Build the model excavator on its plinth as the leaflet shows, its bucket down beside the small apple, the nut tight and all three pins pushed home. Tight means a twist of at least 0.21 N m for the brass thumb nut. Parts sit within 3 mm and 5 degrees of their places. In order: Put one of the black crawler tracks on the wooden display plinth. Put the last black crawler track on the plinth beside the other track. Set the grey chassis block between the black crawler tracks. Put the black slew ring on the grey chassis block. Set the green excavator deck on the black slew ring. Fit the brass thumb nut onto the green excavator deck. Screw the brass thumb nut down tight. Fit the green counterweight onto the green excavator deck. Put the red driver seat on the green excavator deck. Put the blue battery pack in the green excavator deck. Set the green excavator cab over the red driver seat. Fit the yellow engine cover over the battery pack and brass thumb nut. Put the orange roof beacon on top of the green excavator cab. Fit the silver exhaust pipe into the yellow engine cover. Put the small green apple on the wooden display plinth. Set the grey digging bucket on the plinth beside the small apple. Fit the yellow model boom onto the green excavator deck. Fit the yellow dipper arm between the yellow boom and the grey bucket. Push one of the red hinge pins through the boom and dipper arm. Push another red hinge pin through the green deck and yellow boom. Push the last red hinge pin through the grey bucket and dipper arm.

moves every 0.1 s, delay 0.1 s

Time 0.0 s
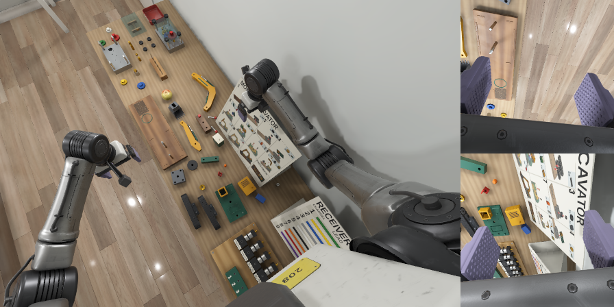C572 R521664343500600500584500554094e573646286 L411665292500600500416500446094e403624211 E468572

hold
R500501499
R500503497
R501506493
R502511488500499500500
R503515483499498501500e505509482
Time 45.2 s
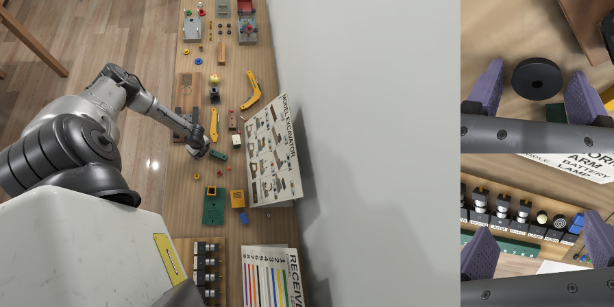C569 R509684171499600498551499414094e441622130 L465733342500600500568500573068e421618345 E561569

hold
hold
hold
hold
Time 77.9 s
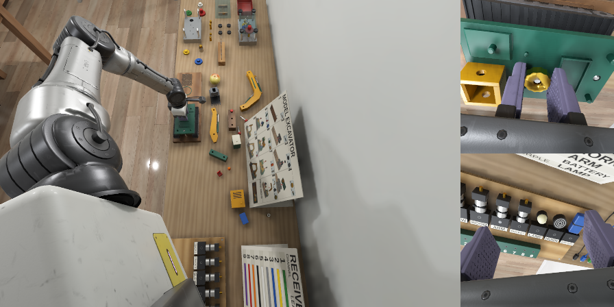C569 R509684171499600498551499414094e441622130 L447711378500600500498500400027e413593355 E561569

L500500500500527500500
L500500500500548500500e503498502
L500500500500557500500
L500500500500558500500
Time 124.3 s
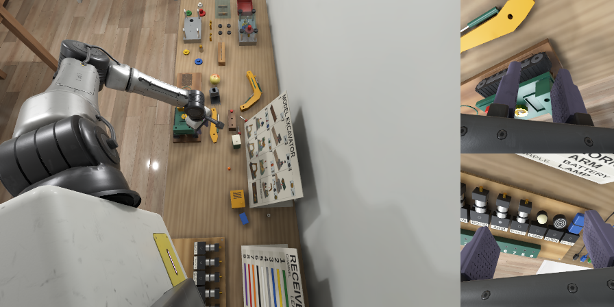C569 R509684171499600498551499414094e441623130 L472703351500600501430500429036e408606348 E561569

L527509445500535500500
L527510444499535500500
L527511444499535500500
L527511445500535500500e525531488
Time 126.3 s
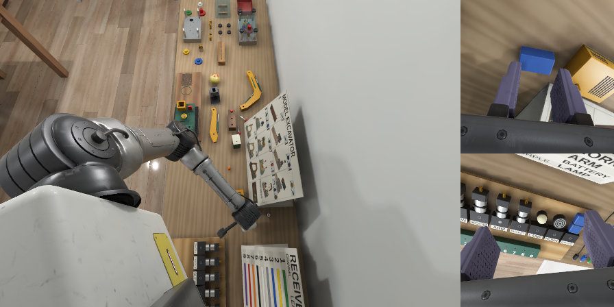C569 R509684171499600498551499414094e441622130 L514720264500600500460500591036e459647317 E561569

L501500500499500500516
L502501501
L503503502500501500500
L505506502500502500500
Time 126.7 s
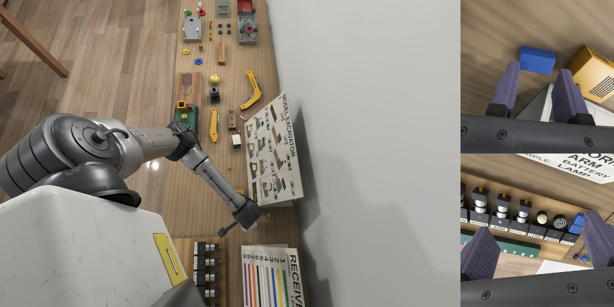C569 R509684171499600498551499414094e441622130 L516720264500600500460500592052e459647317 E561569

L506508502500502500500
L506511502
L504514502500501500500
L501517501e505501495
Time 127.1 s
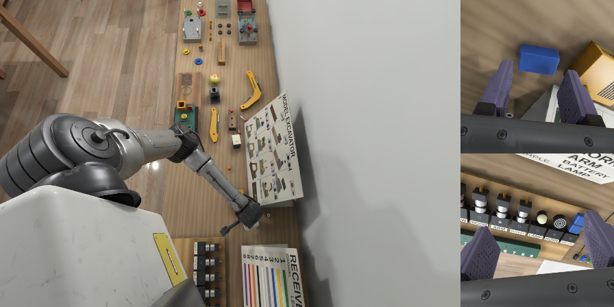C569 R509684171499600498551499414094e441622130 L518725265500600500462500593052e461648315 E561569

L500518500
L500515500
L499510500
L500505500
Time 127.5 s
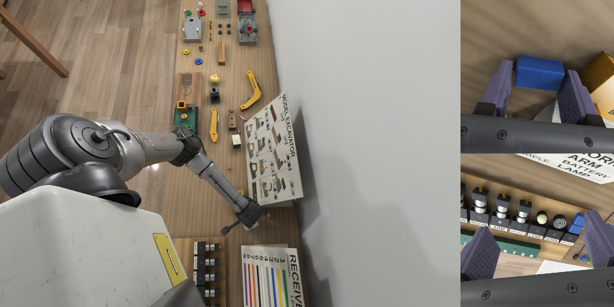C569 R509684171499600498551499414094e441622130 L518732265500600500462500593052e462649313 E561569

hold
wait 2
L499500500500500500481
hold
L500500500
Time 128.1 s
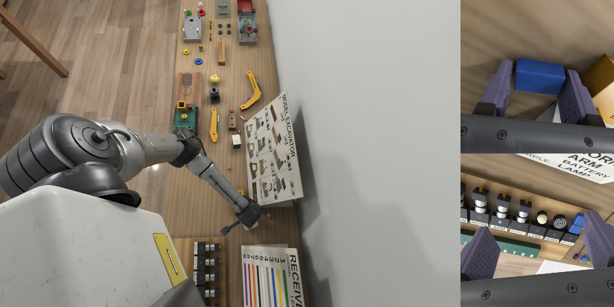C569 R509684171499600498551499414094e441622130 L518732265500600500462500593052e462649313 E561569

hold
hold
hold
L500499500
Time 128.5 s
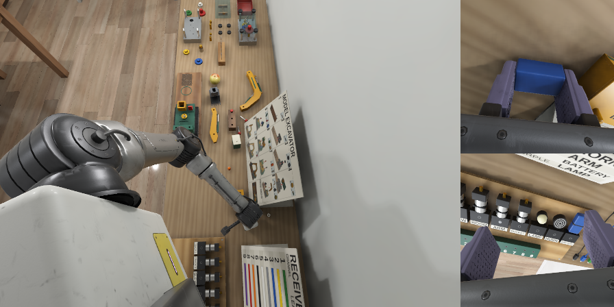C569 R509684171499600498551499414094e441622130 L518732265500600500462500593044e462649313 E561569

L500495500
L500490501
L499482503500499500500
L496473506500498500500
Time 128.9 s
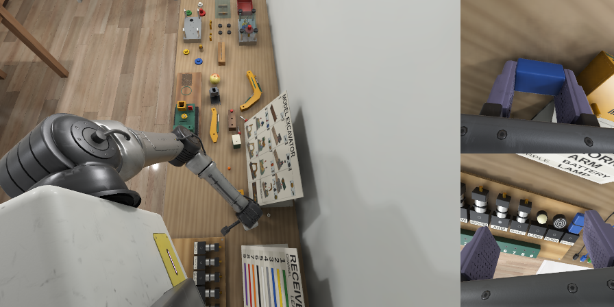C569 R509684171499600498551499414094e441622130 L518729265500600500462500593044e461648315 E561569

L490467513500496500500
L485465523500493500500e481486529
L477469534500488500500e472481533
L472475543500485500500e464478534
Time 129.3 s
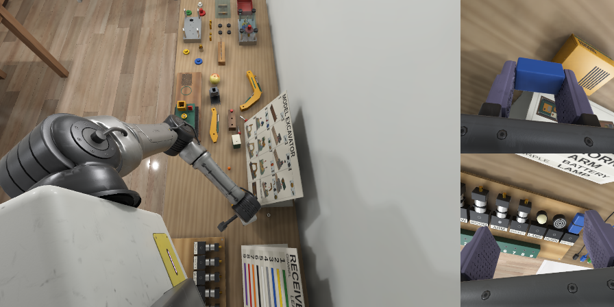C569 R509684171499600498551499414094e441623130 L513714273501600500455501589046e452642327 E561569

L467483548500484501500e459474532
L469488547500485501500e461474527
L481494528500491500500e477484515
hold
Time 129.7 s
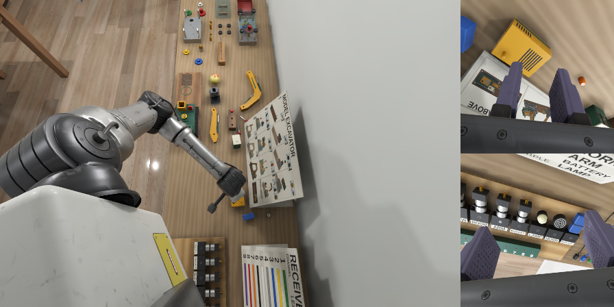C569 R509684171499600499551499414094e441623130 L500707292500600500436500577033e438632337 E561569

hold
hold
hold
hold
